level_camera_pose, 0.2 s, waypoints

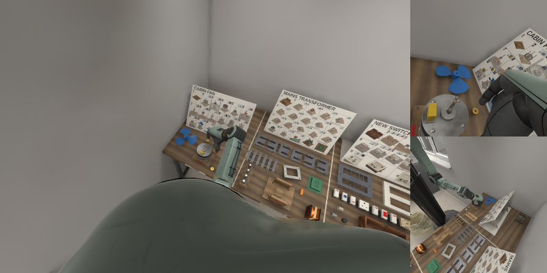R 45 876 513, -13 99 -7, -44 0 90, 59, tips 20 2 149, 20 108 150, 8 52 89, -13 48 80. Base. Head -17 57. Camera 1001, 0 84 54, 100 0 0
R511719378487599493456500590059t500500500i500500500m500500500r500500500 B500500500 E500500

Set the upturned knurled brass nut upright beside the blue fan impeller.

R512723379479598493462499593051t500506499i500491499
